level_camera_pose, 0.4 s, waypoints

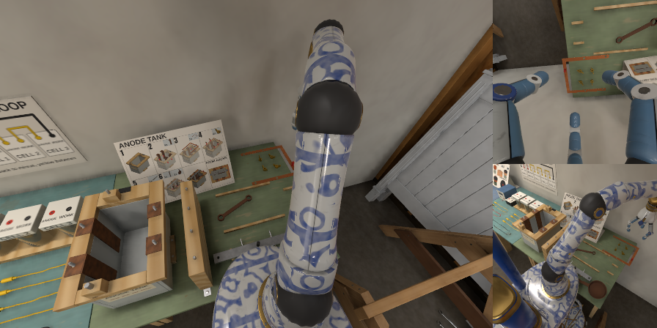R 204 412 579, 0 100 0, -95 0 32, 86, tips 0 -50 147, 45 26 147, -44 26 146. Base. Camera 773, 0 74 67, 100 0 0
R551603395500600500405500532086t500500500i500500500m500500500 B500500500

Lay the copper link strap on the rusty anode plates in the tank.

R553615401500600500405500532051t500518500i483491500m516490500
